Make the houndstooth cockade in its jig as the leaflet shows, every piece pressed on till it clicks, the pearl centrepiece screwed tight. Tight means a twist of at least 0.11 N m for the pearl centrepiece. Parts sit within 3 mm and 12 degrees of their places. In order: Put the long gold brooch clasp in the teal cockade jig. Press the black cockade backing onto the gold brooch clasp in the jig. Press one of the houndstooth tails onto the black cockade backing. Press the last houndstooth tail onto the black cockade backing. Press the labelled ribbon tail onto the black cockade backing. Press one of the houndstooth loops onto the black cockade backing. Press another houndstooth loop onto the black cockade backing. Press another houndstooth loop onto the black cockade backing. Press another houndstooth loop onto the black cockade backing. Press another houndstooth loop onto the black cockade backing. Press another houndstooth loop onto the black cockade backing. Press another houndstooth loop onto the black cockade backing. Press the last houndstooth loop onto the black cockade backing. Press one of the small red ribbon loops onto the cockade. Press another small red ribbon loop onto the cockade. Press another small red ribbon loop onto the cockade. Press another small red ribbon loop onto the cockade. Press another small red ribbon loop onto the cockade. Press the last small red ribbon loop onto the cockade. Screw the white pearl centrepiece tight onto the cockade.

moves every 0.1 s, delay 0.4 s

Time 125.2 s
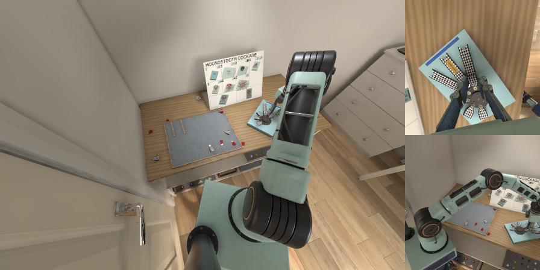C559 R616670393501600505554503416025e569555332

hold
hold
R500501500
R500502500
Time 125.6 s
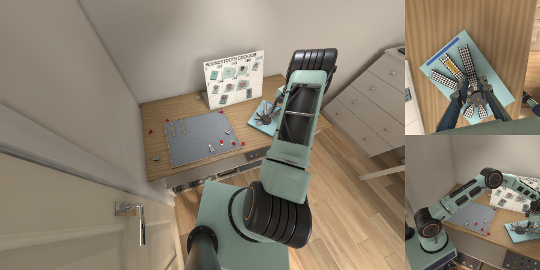C559 R616670393502600505554503416025e568554331

R500502500
R500501500500500500514
R500501500500500500507
hold
hold
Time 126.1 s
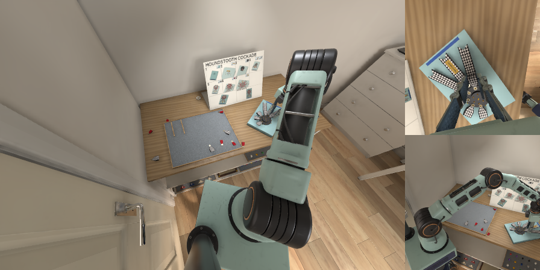C559 R616670393502600505554503416025e568554331

hold
hold
R500497500
R500493500
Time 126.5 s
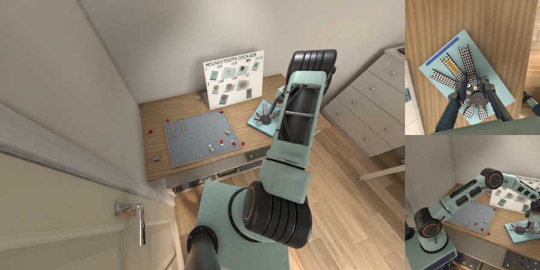C559 R616670393501600505554503416032e569555331

R499485500500501500504
R496478499500502500507
R486479494500506500500
R474486489500511500500
R459494485500517501500
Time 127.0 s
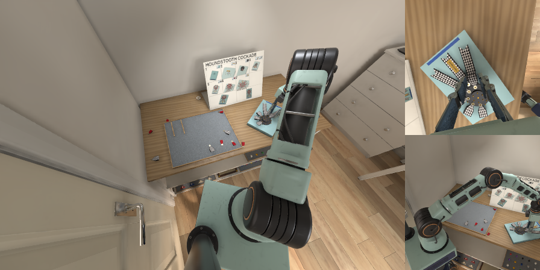C559 R616668393501600505554503416032e568554331

R447500480500522501500
R441501476499524501500
R437499474499526501500
R438499474499527501500
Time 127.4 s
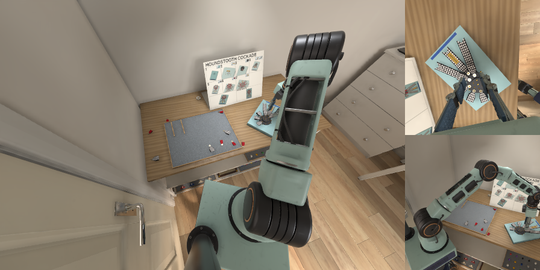C559 R607660389502600505543504410039e563545329

R437500473499527502500
R439499474498526502500
R440499475498525501500e456489484
R443504477499523501500e459494485
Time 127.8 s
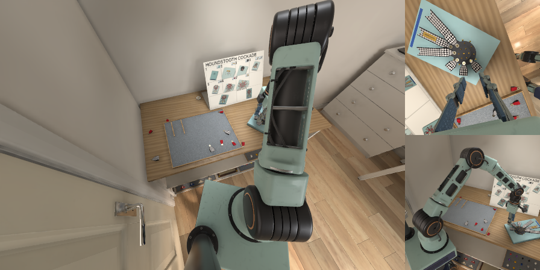C559 R581660378502600505505505400039e545533324

R452510480499520501500e468499490
R467517487499515501500e479505499
R481520493499508500500e490509506
R490518497e497510508
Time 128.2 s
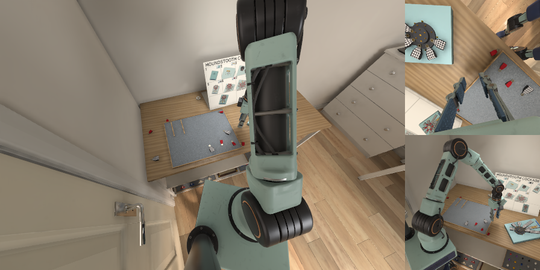C559 R554660367502600503467504406039e526525317

R497512499500501501500e501507507
R500506500e502503504
Re501501501
hold
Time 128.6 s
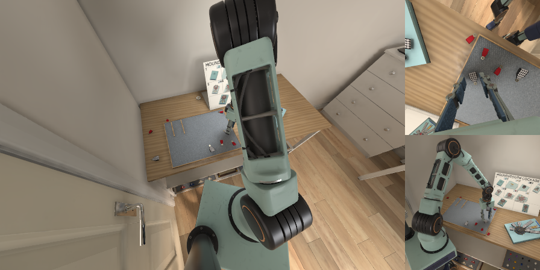C559 R541667362503600502450503414039e516526315

hold
hold
hold
R500501501
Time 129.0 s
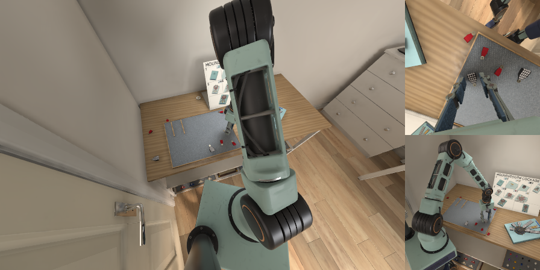C559 R540670361502600502449502414039e516528317

R501503501
R501507501
R501510501500499500500
R501510500
R501509499
R500505499
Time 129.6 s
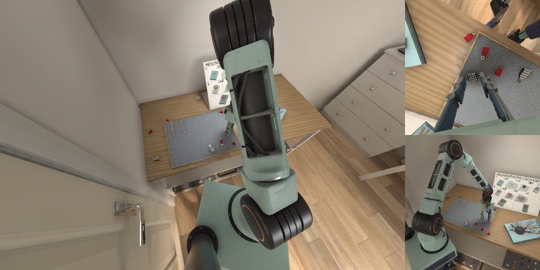C559 R541671362502600502449502414039e516529317

R500502500
hold
R500500500500500500460
hold
